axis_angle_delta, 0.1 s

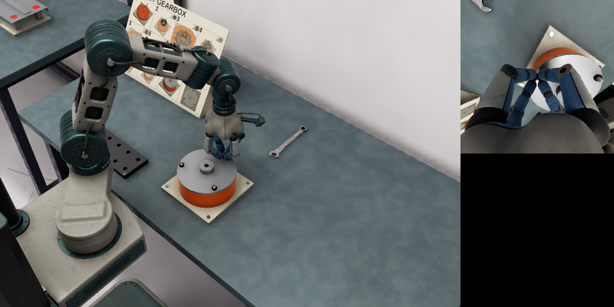R 476 -71 954, 0 0 -100, -97 26 0, 12, tips 0 -16 157, 16 0 156, 0 15 156, -16 0 157. Base. Camera -242 -740 1966, 52 46 -72, 67 -74 0

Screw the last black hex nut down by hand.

position: 0.0 0.0 -0.2; rotation: -0.24 -0.15 -0.96 0.3; gripper: 1.7; thumb: 0.0 -0.1 0.0; index: 0.2 0.0 0.0; middle: 0.0 0.3 0.1; ring: -0.3 0.0 0.1
base: 0.0 0.0 0.0
